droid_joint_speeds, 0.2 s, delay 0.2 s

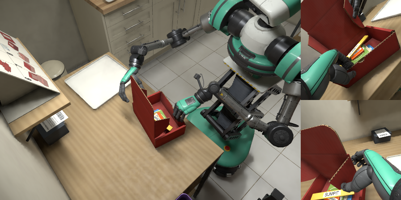R joints 47 34 -23 90 66 -57 43, 638 -133 982, 7 79 -61, 100 -9 -1, 67, tips 16 4 124, 21 86 125, 4 86 125, -13 86 122, -27 88 109. L joints 42 28 -56 122 4 -81 53, 491 11 885, 27 -4 -96, -94 19 -28, 0, tips 17 -39 123, 23 -52 125, 4 -50 125, -12 -49 121, -27 -50 109. Torso joints 234. Base. Camera 887 446 1785, -30 -52 -80, -85 53 -3

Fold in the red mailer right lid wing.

[0.01, -0.01, 0.00, -0.03, 0.01, 0.00, -0.02, 0.35, -0.001, 0.006, -0.001, 0.000, 0.000, 0.000, 0.000, 0.000, 0.000, 0.000, 0.000, 0.000, 0.000, 0.000, 0.000, 0.00, -0.01, -0.01, -0.01, 0.00, 0.00, 0.00, 1.00, 0.000, 0.000, 0.000, 0.000, 0.000, 0.000, 0.002, 0.006, -0.006, 0.000, 0.000, 0.000, 0.000, 0.000, 0.000, 0.000, 0.000, 0.000, 0.00]
